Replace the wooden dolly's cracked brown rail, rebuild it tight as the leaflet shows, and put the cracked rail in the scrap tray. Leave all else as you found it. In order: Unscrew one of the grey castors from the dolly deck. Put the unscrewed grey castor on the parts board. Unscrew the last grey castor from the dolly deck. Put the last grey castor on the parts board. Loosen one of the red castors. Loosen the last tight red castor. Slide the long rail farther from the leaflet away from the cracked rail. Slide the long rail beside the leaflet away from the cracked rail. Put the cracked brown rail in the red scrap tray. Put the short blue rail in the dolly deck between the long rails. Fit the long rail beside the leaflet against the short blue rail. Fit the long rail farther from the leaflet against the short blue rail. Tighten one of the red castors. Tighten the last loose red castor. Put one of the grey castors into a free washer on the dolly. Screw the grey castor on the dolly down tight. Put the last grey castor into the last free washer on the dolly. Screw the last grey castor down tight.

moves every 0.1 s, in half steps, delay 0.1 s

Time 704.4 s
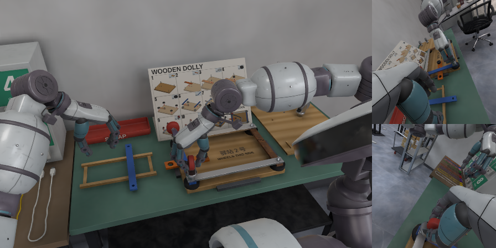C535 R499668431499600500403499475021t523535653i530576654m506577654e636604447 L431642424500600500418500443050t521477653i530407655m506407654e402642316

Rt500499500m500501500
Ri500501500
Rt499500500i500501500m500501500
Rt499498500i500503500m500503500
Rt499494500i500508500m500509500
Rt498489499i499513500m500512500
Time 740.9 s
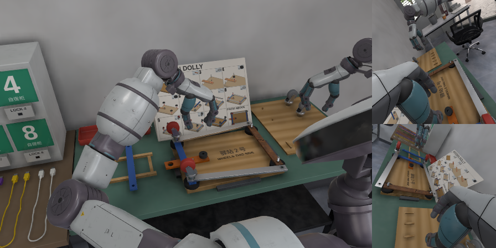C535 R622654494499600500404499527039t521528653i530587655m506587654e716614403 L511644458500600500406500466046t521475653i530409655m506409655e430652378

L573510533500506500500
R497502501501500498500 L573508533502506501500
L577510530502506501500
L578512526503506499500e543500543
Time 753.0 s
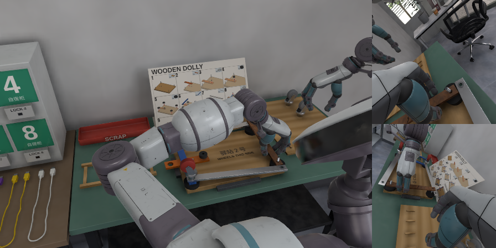C535 R622654494500600500404500527039t521528653i530587655m506587654e716613403 L573681462497599512404500472027t521465653i530416654m506420654e450641399

Lt500496500i500503500m500505500
Lt500501500i500503501m500501500
Li500503501
Li500504500m500500499
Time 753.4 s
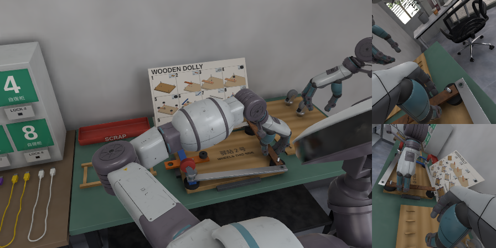C535 R622654494500600500404500527039t521528653i530587655m506587654e716613403 L573681462497599512404500472025t521465653i530419655m506421655e450641399

Li500507500
Li500507500
L500500500t500494499i500504499m500502500
L500500500t501483496i499509496m500505498
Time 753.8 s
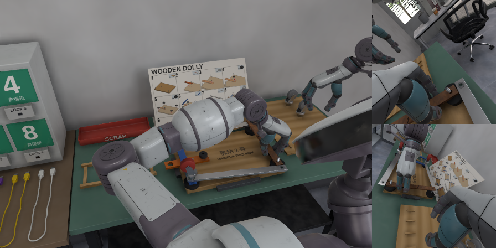C535 R622654494500600500404500527039t521528653i530587655m506587654e716613403 L573681462497599512404500472023t521466653i530423656m506421654e450641399

Lt503473492i499515493m500508497
L499496502t503472490i499518493m500509496
L499494502498500499500t503472491
L499492502t503473491m501509497
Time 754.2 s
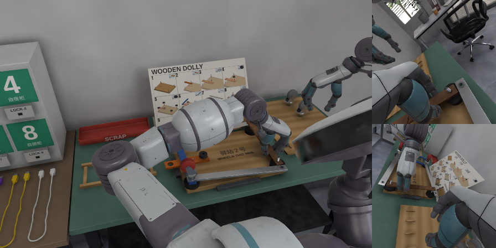C535 R622654494500600500404500527039t521528653i530587655m506587654e716613403 L573681462497599512404500472019t521462653i529423654m505423654e450641399

L499494502496500499500
L499492502
L499494502
L500492500498500499500
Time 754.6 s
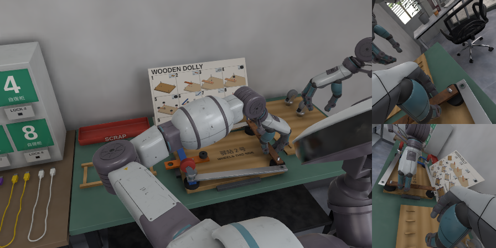C535 R622654494500600500404500527039t521528653i530587655m506587654e716613403 L573679462497599510404500472019t521463653i529423654m506423654e451641399

L500492500
L500492500496500499500
L500494500
L500494500
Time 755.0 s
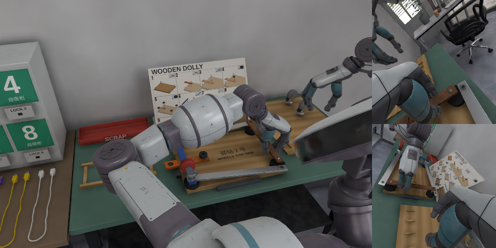C535 R622654494500600500404500527039t521528653i530587655m506587654e716613403 L573678462498600508404500472019t521463653i529423654m506423654e451640400

hold
hold
hold
L500496500498500499500
L499494502
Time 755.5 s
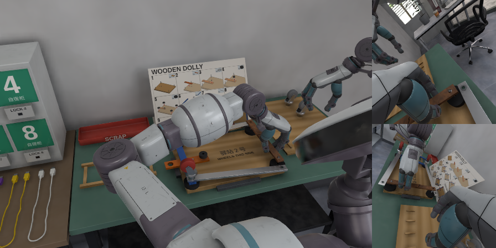C535 R622654494500600500404500527039t521528653i530587655m506587654e716613403 L573678462498600508404500472019t521463653i529423654m506423654e451640400

L499492502
L500490500
L500490500498500499500
L500490500
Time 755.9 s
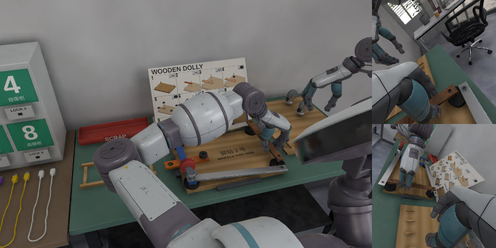C535 R622654494500600500404500527039t521528653i530587655m506587654e716613403 L573676463498600507404500472019t521463653i529423654m506423654e451639400

L499490502
L499486502
L499484502497500501500
L500484500e501484504
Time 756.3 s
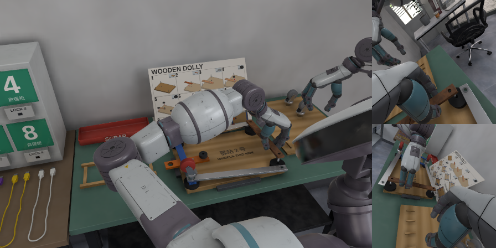C535 R622654494500600500404500527039t521528653i530587655m506587654e716613403 L573674463498600506404500472019t521463653i529423654m506423654e452638401

L501482498
L501480498
L500478500
L500480500
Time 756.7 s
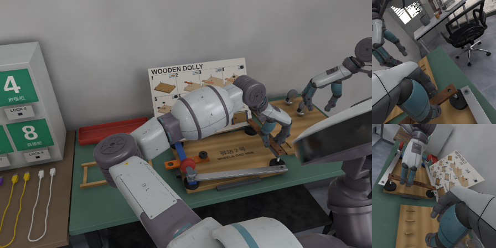C535 R622654494500600500404500527039t521528653i530587655m506587654e716613403 L573671463498600505404499472019t521463653i529423654m506423654e452636401

hold
hold
hold
hold
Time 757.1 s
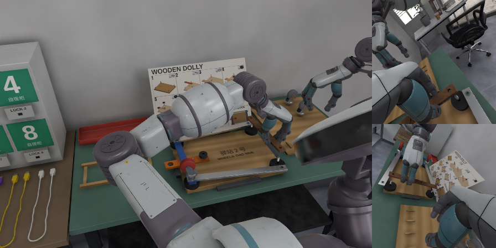C535 R622654494500600500404500527039t521528653i530587655m506587654e716613403 L573668463498600505404499472019t521463653i529423654m506423654e452635401

L498470499t502473491m500510496
L496444499
L496428499e499460502
L495434496500498500500
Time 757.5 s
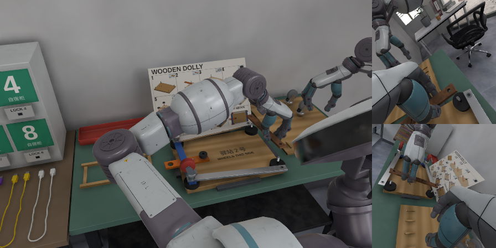C535 R622654494500600500404500527039t521528653i530587655m506587654e716613403 L572661462498600505404499472019t521463653i529423654m506423654e452631402

L482436497500496500500
L465446498500494500500
L451452495500492500500e465472477
L444460493500488500500
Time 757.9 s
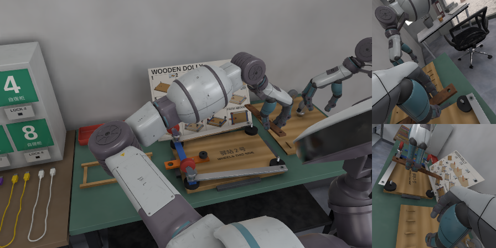C535 R622655494500600500404500527039t521528653i530587655m506587654e716613403 L568649462498600505405500469019t521463653i529423654m506423654e448624399

L440470492500488500500
L440476492500488500500
L437484493500486500500e456490461
L435488494500486500500
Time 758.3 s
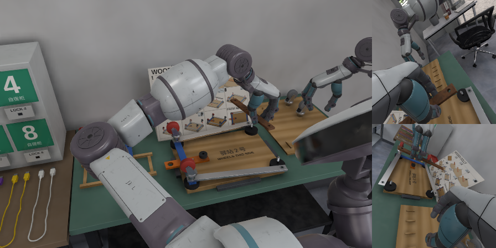C535 R622654494500600500404500527039t521528653i530587655m506587654e716613403 L556643460498600505408500461019t521463653i529423654m506423655e439622392

L433490492499486502500
L434492490499486502500
L433494492499486502500e457494455
L438496491500488500500
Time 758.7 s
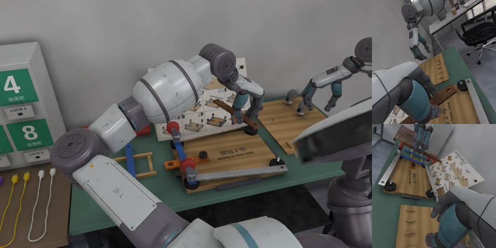C535 R622654494500600500404500527039t521528653i530587655m506587654e716613403 L542641459497600504412500452019t521463653i529423654m506423655e430621383

L460498494500492500500
L484498497
hold
hold
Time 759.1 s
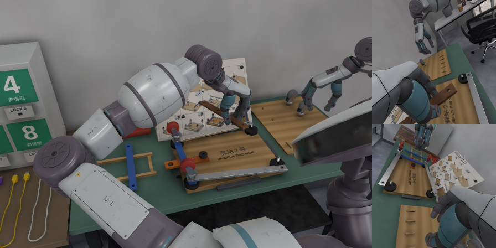C535 R622654494500600500404500527039t521528653i530587655m506587654e716613403 L535641458498600504415500448019t521463653i529423654m506423655e427622380

hold
L474496496502494501500
L445494494502488501500i500517495m501510495
L429494493500484500500e463494451
